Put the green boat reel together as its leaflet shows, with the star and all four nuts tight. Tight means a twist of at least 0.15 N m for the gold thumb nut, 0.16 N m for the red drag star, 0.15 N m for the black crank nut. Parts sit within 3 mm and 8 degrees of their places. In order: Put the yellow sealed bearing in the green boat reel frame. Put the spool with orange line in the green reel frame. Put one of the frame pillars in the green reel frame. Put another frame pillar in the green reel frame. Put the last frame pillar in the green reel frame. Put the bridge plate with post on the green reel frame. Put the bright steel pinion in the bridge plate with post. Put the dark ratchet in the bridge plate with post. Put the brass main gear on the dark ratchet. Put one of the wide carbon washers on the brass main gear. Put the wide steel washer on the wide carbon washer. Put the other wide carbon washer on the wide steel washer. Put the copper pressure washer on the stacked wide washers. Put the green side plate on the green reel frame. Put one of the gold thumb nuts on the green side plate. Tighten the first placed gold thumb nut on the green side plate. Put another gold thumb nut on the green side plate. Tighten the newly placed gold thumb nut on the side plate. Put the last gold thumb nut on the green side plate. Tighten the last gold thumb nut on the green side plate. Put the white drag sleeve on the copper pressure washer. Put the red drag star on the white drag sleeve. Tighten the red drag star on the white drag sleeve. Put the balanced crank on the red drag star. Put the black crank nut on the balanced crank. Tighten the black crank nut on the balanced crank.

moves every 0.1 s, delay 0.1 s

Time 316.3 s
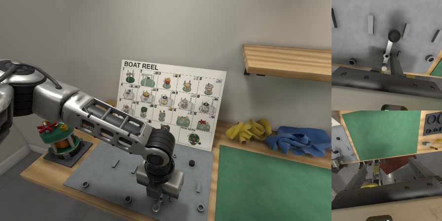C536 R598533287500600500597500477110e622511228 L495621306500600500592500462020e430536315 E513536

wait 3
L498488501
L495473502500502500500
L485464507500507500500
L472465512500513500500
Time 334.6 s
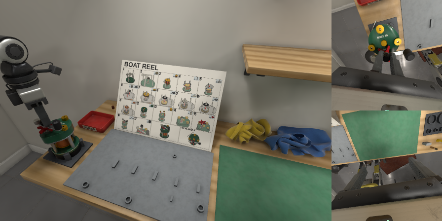C536 R598534287500600500597500477110e622511228 L406582346500600500570500429019e381527279 E513536

L501500499500547500500
L501500498500556500500
L501500498500558500500
L500500498500558500500
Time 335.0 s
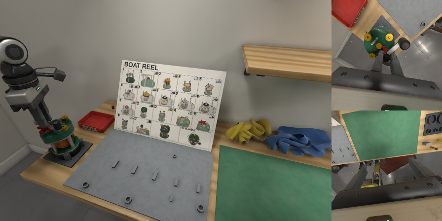C536 R598534287500600500597500477110e622511228 L406582345500600500509500400019e380527278 E513536

L499500498500558500500e499500498
L499500498500558500500
L498500499500558500500
L498500499500558500500
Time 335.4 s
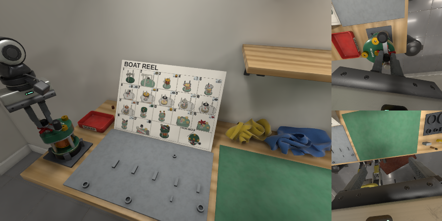C536 R598534287500600500597500477110e622511228 L406582344500600500438500422019e379528277 E513536

L498500500500554500500e499499497
L499500500500534500500
L500500501500513500500
hold
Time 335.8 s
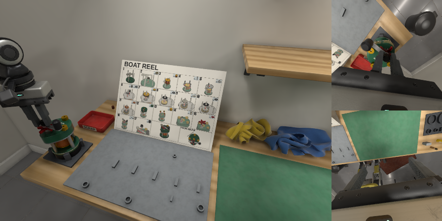C536 R598533287500600500597500477110e622511228 L405582344500600500402500482019e379528276 E513536

hold
L500500501500500500515
L500500501500500500505
L501500500500496500500
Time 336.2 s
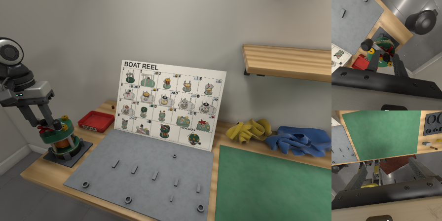C536 R598533287500600500597500477110e622511228 L405582344500600500401500485033e379528276 E513536

L501500500500475500500
L502501500500453500500
L502501501500444500500
L502500502500443500500e502496503
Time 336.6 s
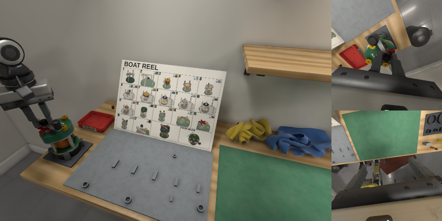C536 R598533287500600500597500477110e622511228 L406582344500600500419500441024e379528276 E513536

L501500502500443500500
L501499502500442500500
L500500502500442500500
L500500503500442500500
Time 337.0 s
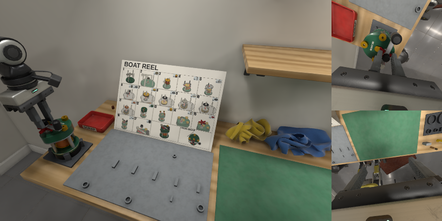C536 R598534287500600500597500477110e622511228 L406582345500600500494500400024e380528277 E513536

L499500503500442500500e502497503
L499500503500447500476
L499500501500467500500
L499500500500488500500
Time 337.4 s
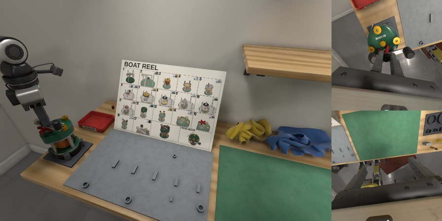C536 R598534287500600500597500477110e622511228 L406582346500600500567500426019e380527278 E513536

L500500500
L500500500500504500500
L501500499500525500500
L501500498500547500500
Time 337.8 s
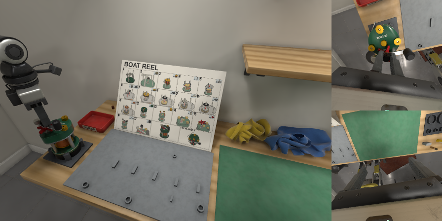C536 R598534287500600500597500477110e622511228 L406582346500600500565500424019e380527278 E513536

L501500497500556500500e499497497
L500500497500557500500
L500500498499558500500
L499500498500558500500
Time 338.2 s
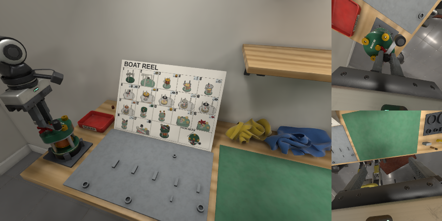C536 R598533287500600500597500477110e622511228 L406582345500600500487500401019e380527277 E513536

L499500498500557500500
L498500498500557500500
L498501499500558500500
L498501499500554500500e499498497
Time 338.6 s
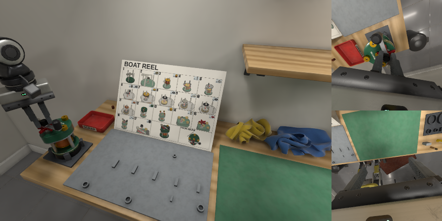C536 R598533287500600500597500477110e622511228 L405582344500600500416500446019e379528277 E513536

L499501500500534500500
hold
hold
hold
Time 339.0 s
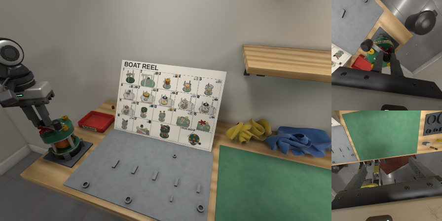C536 R598534287500600500597500477110e622511228 L405582343500600500401500485019e379528276 E513536

L500500501500500500514
L500500501500500500505
hold
hold
L501499500500487500500
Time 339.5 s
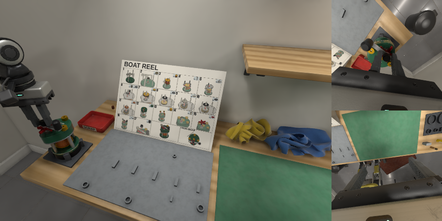C536 R598534287500600500597500477110e622511228 L405582344500600500401500485024e379528276 E513536

L502500500500464500500
L502500501500448500500
L502500502500443500500
L501500502500442500500
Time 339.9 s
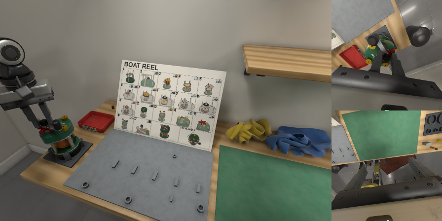C536 R598534287500600500597500477110e622511228 L405582344500600500413500451024e379528277 E513536

L501500502500442500500e502496503
L501500502500442500500
L500499503500442500500
L499500502500442500500
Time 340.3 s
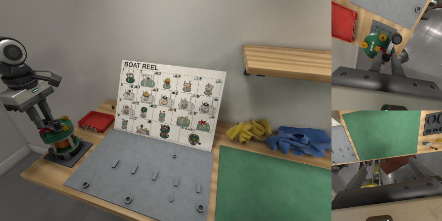C536 R598534287500600500597500477110e622511228 L406582345500600500493500400024e380527277 E513536

L499500502500442500500
L499500501500456500476e501497501
L499500501500479500500
hold
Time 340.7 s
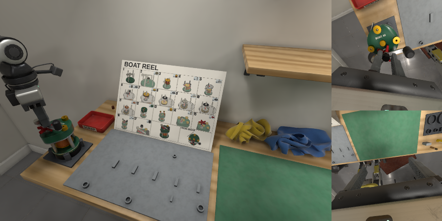C536 R598534287500600500597500477110e622511228 L406582346500600500567500426024e380527278 E513536

L500500500
L501500499500514500500
L501500498500537500500
L501500498499552500500
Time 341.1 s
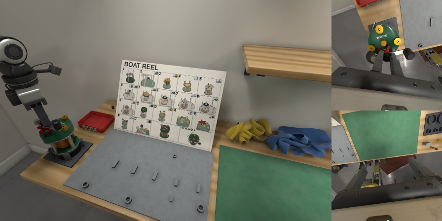C536 R598534287500600500597500477110e622511228 L406582346500600501565500424019e380527278 E513536

L501500497500557500500
L500500497500558500500e499499498
L500500497500558500500
L499500498500557500500
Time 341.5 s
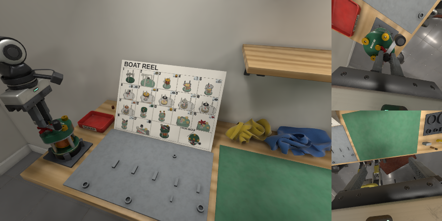C536 R598534287500600500597500477110e622511228 L406582345500600500487500401019e380528277 E513536

L499500498500557500500
L498500498500558500500
L498500499500558500500
L498500499500545500500e500498499
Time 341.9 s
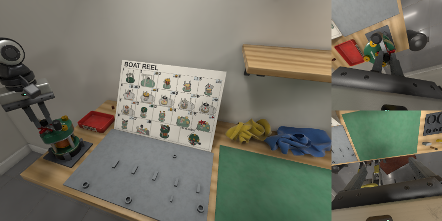C536 R598534287500600500597500477110e622511228 L406582344500600500422500437019e379529276 E513536

L499500500500521500500
hold
hold
hold
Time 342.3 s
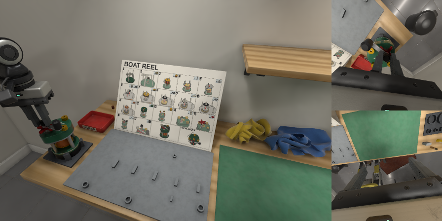C536 R598534287500600500597500477110e622511228 L405582344501600500401501484019e379528276 E513536

L500500500500500501514
L500500500500500501505
L500500500500500500500
hold
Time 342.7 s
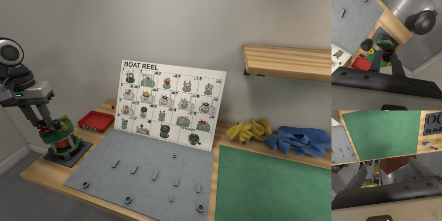C536 R598533287500600500597500477110e622511228 L405582344500600500401500484024e379528276 E513536

L501500500500487500500
L502500501500464500500
L502500501500448500500
L502500501500443500500
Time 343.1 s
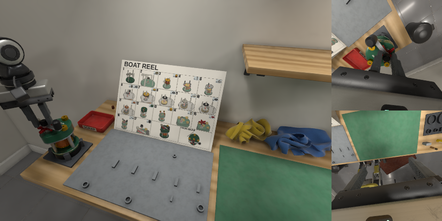C536 R598533287500600500597500477110e622511228 L405582344500600500413500451024e379528276 E513536

L502500502500442500500e501498501
L501500503500442500500
L501500503500442500500
L500500502500442500500e502496503
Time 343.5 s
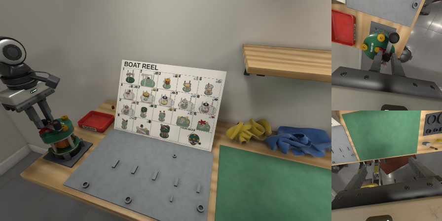C536 R598533287500600500597500477110e622511228 L406582345500600500483500401024e380528277 E513536

L499500502500443500500
L499500503500443500500
L499500502500455500476
L499500501500478500500
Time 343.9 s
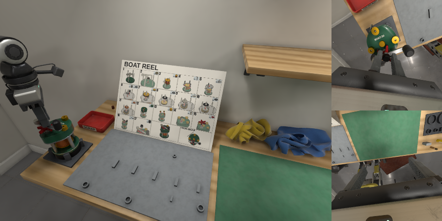C536 R598534287500600500597500477110e622511228 L406582346500600500563500422024e380527278 E513536

hold
hold
L500500499500514500500
L501500498500537500500
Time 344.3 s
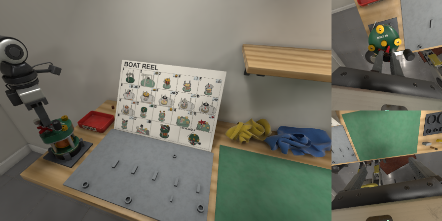C536 R598534287500600500597500477110e622511228 L406582346500600500569500428019e380527278 E513536

L501500497500552500500
L500500497500557500500e499497497
L500500497500558500500
L499500497500558500500
